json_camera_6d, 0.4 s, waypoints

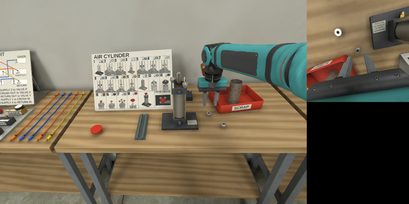R 257 4 794, 9 83 55, -99 3 11, 36. Base. Camera 539, -9 -83 -56
{"arm": {"position": [0.257, 0.004, 0.794], "rotation": [-0.076, 0.561, -0.824, -0.993, 0.033, 0.114], "gripper": 0.036}, "base": [0.000, 0.000, 0.000]}

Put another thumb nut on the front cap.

{"arm": {"position": [0.261, 0.045, 0.822], "rotation": [-0.076, 0.561, -0.824, -0.993, 0.033, 0.114], "gripper": 0.036}, "base": [0.000, 0.000, 0.000]}
